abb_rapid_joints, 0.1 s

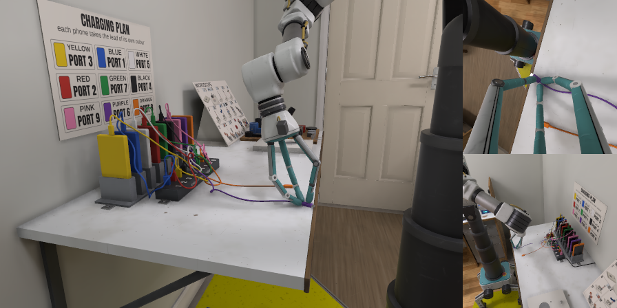R joints 62 39 -118 117 68 -60 98, 261 -92 14, -34 8 -94, 91 -23 -35, 9, tips 0 -16 200, 8 4 199, -8 4 199. Torso joints 514. Base. Camera 214 562 286, 30 -92 -25, -95 -30 -2
MoveAbsJ [62.5,38.9,-118.2,117.3,67.7,-59.7,98.3], vmax, fine, tool0;
g_MoveTo 9.5;
Set_thumb [0.0,-15.5,199.8];
Set_index [8.1,4.4,199.2];
Set_middle [-7.5,4.3,199.4];
Set_torso [514.1];
Set_base [0.0,0.0,0.0];

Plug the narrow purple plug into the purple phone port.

MoveAbsJ [63.1,39.4,-119.1,117.7,67.9,-60.4,94.9], vmax, fine, tool0;
Set_index [7.9,4.4,199.2];
Set_base [-0.1,0.0,0.0];
